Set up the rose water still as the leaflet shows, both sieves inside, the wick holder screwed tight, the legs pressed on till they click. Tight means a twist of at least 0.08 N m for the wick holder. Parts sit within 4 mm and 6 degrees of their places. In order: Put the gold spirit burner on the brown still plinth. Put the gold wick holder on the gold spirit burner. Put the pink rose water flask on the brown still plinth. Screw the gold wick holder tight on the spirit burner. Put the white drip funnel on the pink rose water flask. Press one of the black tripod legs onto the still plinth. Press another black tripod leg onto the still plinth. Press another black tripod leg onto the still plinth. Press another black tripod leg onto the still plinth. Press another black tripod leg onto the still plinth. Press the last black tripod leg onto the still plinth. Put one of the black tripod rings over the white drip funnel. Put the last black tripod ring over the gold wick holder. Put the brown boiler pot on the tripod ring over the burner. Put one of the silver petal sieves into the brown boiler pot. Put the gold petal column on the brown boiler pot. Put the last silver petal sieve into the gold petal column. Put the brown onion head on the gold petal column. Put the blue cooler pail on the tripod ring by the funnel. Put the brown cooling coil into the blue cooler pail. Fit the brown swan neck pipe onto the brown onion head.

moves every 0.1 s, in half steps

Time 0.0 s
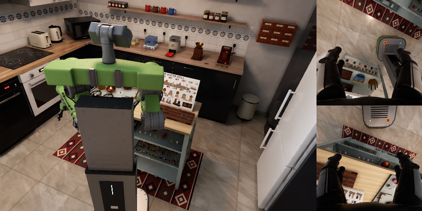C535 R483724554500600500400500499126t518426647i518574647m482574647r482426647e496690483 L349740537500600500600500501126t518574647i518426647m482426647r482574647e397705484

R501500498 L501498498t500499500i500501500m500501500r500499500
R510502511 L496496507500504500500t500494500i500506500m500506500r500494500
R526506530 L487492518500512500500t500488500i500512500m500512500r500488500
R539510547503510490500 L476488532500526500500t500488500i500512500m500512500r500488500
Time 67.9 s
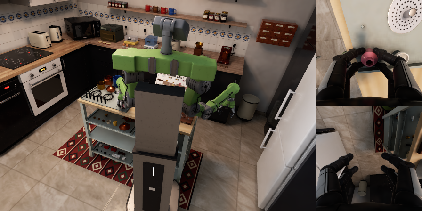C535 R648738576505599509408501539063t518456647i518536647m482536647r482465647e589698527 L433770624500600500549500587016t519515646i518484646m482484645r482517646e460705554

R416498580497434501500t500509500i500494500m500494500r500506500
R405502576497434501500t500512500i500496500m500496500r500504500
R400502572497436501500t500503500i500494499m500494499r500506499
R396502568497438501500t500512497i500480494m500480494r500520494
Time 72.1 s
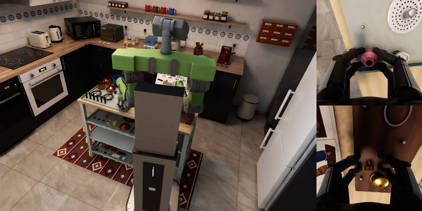C535 R550767621496600501476500403037t518474647i518527646m482527646r482474647e564702546 L433770624500600500549500587016t519515645i518483646m482483646r482517646e461705553

Rt500512500i500488500m500488500 Li502513494m502512495r502486494
Rt500505500i500495500m500495500r500506500 Li502513494m502512495r502486494
Rt500503500i500495500m500500499r500501499 Li502513495m502512495r502486494
Rt500502499i500496498m500494498r500507497 Li502513495m502512496r502486494
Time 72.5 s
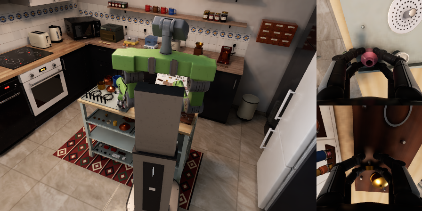C535 R550767621496600501476500403017t518484647i518517647m482520647r482482648e564702546 L433770624500600500549500587016t519515645i518483645m482483645r482517645e461705553

Rt500507497i500490496m500487496r500514495 Lt499493497i502513495m502512496r502486494
Rt500511495i500485493m500480493r500520492 Li502513495m502512496r502486495
Rt500510495i500485493m500479491r500521491 Li502513495m502512496r502486495
Rt500506497i500491496m500480492 Li502513495m502512495r502486494
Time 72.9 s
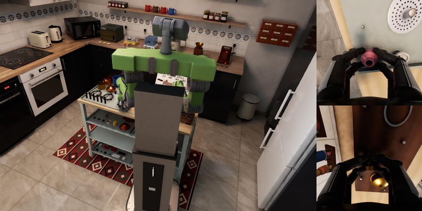C535 R550767621496600501476500403000t518493643i518505642m482518646r482484646e564702546 L433770624500600500549500587016t519516645i518483645m482483645r482517646e461705553

Rt500499500i500500501m500486495r500514495 Li502513495m502512495r502486494
R502490504t500494503i500509504m500496499r500505499 Li502513495m502512495r502486494
R502472504 Li502513495m502512496r502486494
R498450499501498498500t500498501i500503501m500491498r500510497 Li502513495m502512496r502486494
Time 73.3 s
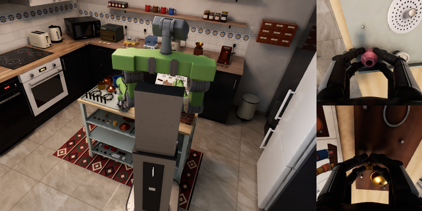C535 R551764621496600501476500403006t518488645i518511645m482519646r482483647e564702546 L433770624500600500549500587016t519516645i518483645m482483645r482517645e461705553

R493436489501496494500t500505497i500493496m500484494r500516493 Li502513495m502512496r502486494
R484444481507486481500t500507496i500489495m500482493r500518492 L502502501i502513495m502512496r502486495
R477468472516474463500t500506497m500482493r500518492 Li502513496m502512496r502486495
R471492463521464450500t500504499i500494498m500480493r500519492 Li502513496m502512496r502486495
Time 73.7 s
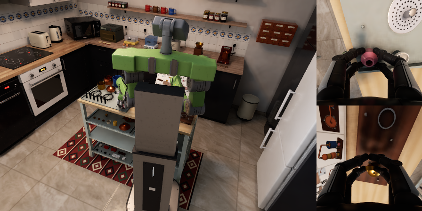C535 R548753617509599508486509401000t518492643i518505642m482518646r482485646e561700540 L433770624500600500549500587016t519516645i518483645m482483645r482517645e461705553

R465502458523462446500t500500501i500500501m500486496r500513495 Li502513495m502512496r502486494
R463508454523462446500t500494503i500508504m500495499r500505499 Li502513495m502512496r502486495
R462514451523464446500i500508503 Li502513495m502512496r502486495
R460518450523464446500t500495503i500508504m500495500r500502501 Li503513495m503512496r502486495
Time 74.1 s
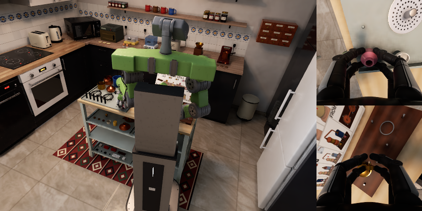C535 R541753608541586531520525405006t518488645i518510645m482519647r482484647e558704526 L433770624500600500549500587016t519516645i518483646m482483645r482517645e461705553

R458520449523464446500i500504502m500494500r500503500 Li503513495m503512496r503486495
R458520449523464446500t500499501m500493499 Li503513495m503512496r503486495
R462520451522464445500m500492498r500505498 Li503513495m503512496r503486495
R466522456522464445500m500492498r500506498 Li503513495m503512496r503486495
